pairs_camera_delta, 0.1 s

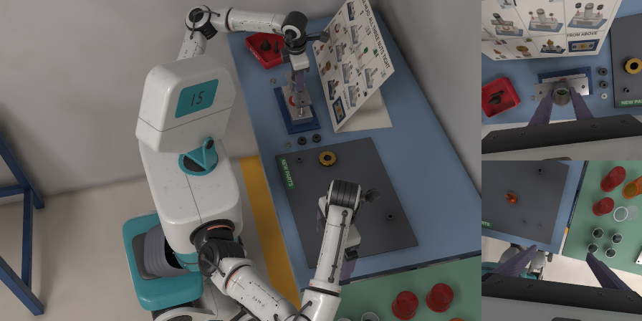R 228 224 1376, 4 59 81, 32 76 -57, 128. L 183 -253 1786, 12 49 86, 21 84 -50, 41. Base. Camera 1425, -4 -59 -81

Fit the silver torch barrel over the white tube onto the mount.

R: position x=-1 y=+0 z=+0 | L: position x=+1 y=+1 z=+3 rotation rx=-2.2 ry=-0.9 rz=+0.8 grip=-10 | base forward=+0 left=+0 turn_left=+0.0
